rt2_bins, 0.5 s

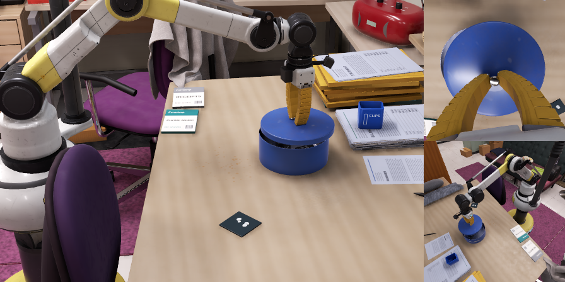R 548 497 137, 0 -1 -100, 86 -52 0, 14. Camera 1458 -886 1007, -58 65 -49, 76 65 -3

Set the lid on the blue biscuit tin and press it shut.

0 111 143 118 129 127 135 255
